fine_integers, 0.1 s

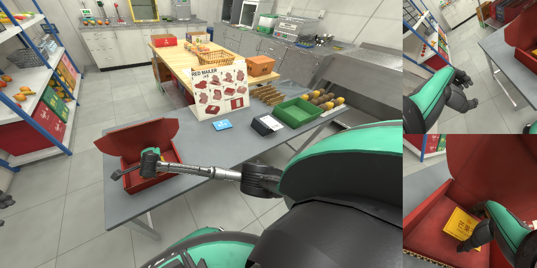R 479 5 36, 9 -2 -100, 100 -3 9, 92, tips 15 -7 124, 21 100 126, 4 100 125, -12 100 122, -27 98 106. L 411 371 182, -2 -19 -98, -100 0 2, 36, tips 15 -21 124, 21 -72 125, 4 -73 125, -13 -73 122, -27 -75 110. Base. Head -28 44. Camera 98 -38 589, 60 -33 -73, -46 -89 3
47942,451,3564,22025,21323,842,9213,1501,-703,12447,2143,10034,12562,357,9986,12537,-1249,10045,12178,-2750,9820,10553,41109,37124,18176,21136,-21132,1806,3608,1472,-2142,12424,2065,-7217,12548,381,-7283,12541,-1294,-7349,12162,-2729,-7501,10961,0,0,0,-4812,7651

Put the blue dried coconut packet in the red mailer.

47773,330,5932,22028,21317,842,9178,1465,-703,12444,2136,10024,12566,363,10013,12535,-1222,10072,12181,-2773,10011,10514,41104,37115,18182,21136,-21134,1806,3610,1461,-2143,12420,2068,-7220,12546,384,-7232,12590,-1360,-7353,12154,-2729,-7516,10961,0,-3,-1,-4805,7652
